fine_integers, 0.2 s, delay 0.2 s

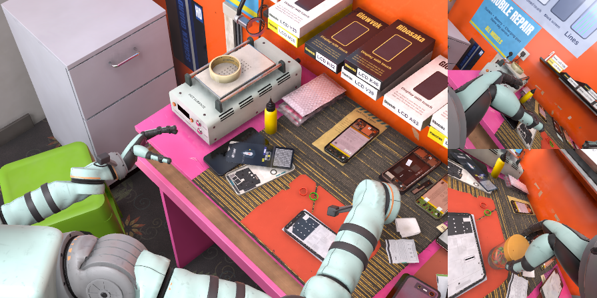R 370 -683 92, 0 0 -100, 99 -14 0, 54, tips 13 6 104, 18 72 105, 3 72 105. L 502 -250 143, 1 -100 2, -100 0 3, 81, tips 13 9 104, 17 -87 105, 4 -88 105. Camera -422 -506 1262, 63 9 -77, 7 -100 -6
36994,-68323,9225,23748,20540,56,5390,1281,555,10438,1777,7231,10530,340,7179,10549,50192,-24990,14268,12091,-11681,12030,8060,1305,875,10381,1741,-8700,10494,351,-8754,10510

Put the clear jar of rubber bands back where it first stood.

36997,-68315,9239,23744,20541,57,3494,1653,4807,9245,1726,4452,10043,339,5831,10242,50207,-24995,14264,12090,-11679,12031,8060,1295,893,10400,1730,-8642,10455,359,-8726,10568
